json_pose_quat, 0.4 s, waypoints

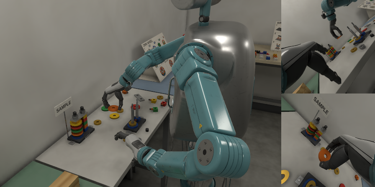R 433 20 130, 2 0 -100, 100 0 2, 48, tips 15 14 124, 21 78 126, 4 78 126. L 274 250 82, 55 -33 -77, -66 40 -64, 96, tips 15 12 123, 21 -106 124, 4 -106 125. Base. Camera -36 970 710, 30 -85 -44, -94 -33 0
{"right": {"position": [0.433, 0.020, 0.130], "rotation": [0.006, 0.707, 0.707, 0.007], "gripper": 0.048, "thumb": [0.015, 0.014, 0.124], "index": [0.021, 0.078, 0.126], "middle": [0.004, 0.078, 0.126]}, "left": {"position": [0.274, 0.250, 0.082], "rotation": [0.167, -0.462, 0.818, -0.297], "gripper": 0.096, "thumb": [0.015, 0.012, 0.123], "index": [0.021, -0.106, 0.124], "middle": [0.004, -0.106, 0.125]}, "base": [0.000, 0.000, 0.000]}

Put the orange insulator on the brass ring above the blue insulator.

{"right": {"position": [0.401, 0.006, 0.163], "rotation": [0.005, 0.658, 0.753, 0.005], "gripper": 0.034, "thumb": [0.015, 0.019, 0.124], "index": [0.021, 0.077, 0.126], "middle": [0.004, 0.075, 0.125]}, "left": {"rotation": [0.169, -0.469, 0.814, -0.297]}}
